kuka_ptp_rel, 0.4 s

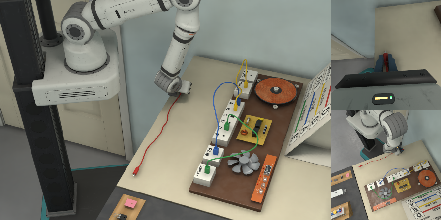R joints 19 62 136 -65 -50 -23, 408 47 17, 32 63 -71, 89 -46 0, 13. Torso joints 614. Base. Camera 227 -1627 1399, 5 75 -66, 99 -10 -4

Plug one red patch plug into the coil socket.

PTP_REL {A1 0.07, A2 -1.86, A3 0.91, A4 -0.78, A5 0.41, A6 1.12}
GRIP(0.0)
